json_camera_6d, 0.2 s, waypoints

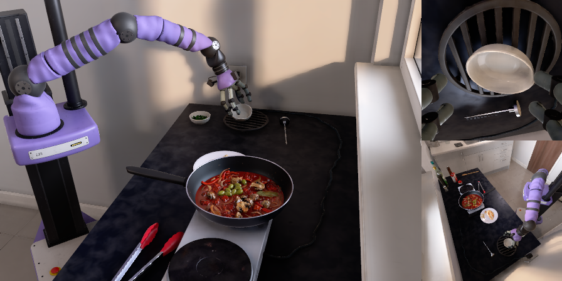R 113 -135 1612, 46 83 31, 48 -53 70, 90, tips 18 -54 147, 18 52 147, -18 50 147, -18 -52 147. Camera 769, -4 -87 -49
{"arm": {"position": [0.113, -0.135, 1.612], "rotation": [-0.746, 0.175, 0.643, 0.480, -0.528, 0.700], "gripper": 0.090, "thumb": [0.018, -0.054, 0.147], "index": [0.018, 0.052, 0.147], "middle": [-0.018, 0.050, 0.147], "ring": [-0.018, -0.052, 0.147]}}

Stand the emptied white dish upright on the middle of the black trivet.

{"arm": {"position": [0.097, -0.134, 1.582], "rotation": [-0.688, 0.100, 0.719, 0.525, -0.615, 0.588], "gripper": 0.098, "thumb": [0.018, -0.056, 0.146], "index": [0.018, 0.057, 0.147], "middle": [-0.018, 0.055, 0.147], "ring": [-0.018, -0.057, 0.147]}}
